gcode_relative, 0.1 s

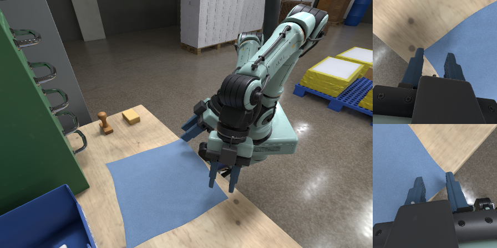R 194 368 956, 67 6 -74, 9 -100 0, 36. L 88 547 960, 5 32 -95, 99 -17 0, 36. Camera 152 819 1354, 7 -78 -63, -99 -11 1

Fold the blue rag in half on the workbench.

T1 G91 G1 X9.7 Y-0.5 Z-12.4
T2 G91 G1 X1.7 Y2.5 Z-15.5
